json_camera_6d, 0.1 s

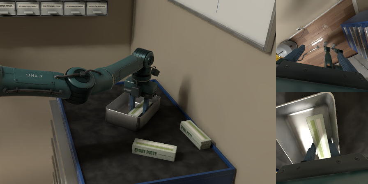R 2 71 1280, -7 90 43, 90 24 -36, 39. L -779 -247 1349, -7 90 43, 89 25 -38, 110. Camera 1608, 7 -90 -43
{"right": {"position": [0.002, 0.071, 1.280], "rotation": [0.430, -0.362, 0.827, 0.900, 0.244, -0.361], "gripper": 0.039}, "left": {"position": [-0.779, -0.247, 1.349], "rotation": [0.447, -0.357, 0.820, 0.892, 0.250, -0.377], "gripper": 0.110}}

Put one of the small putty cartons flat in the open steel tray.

{"right": {"position": [0.002, 0.072, 1.280], "rotation": [0.430, -0.363, 0.827, 0.900, 0.244, -0.361], "gripper": 0.032}, "left": {"position": [-0.779, -0.247, 1.348], "rotation": [0.447, -0.357, 0.820, 0.892, 0.250, -0.377], "gripper": 0.110}}
